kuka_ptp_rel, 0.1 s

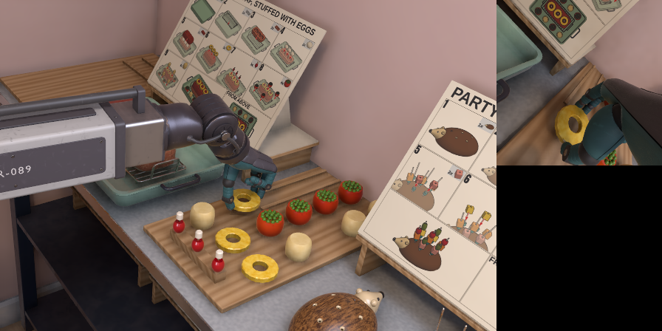R joints 2 90 48 8 -54 -18, 685 11 47, 1 -5 -100, 98 22 0, 56, tips 15 11 122, 24 83 123, 6 82 123, -8 29 64, -17 31 56. Torso joints 605. Base. Camera 82 -802 731, 51 69 -52, 84 -53 12

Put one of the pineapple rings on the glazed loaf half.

PTP_REL {A1 -0.14, A2 1.09, A3 -1.3, A4 -0.20, A5 -1.07, A6 0.34}
GRIP(41.2)
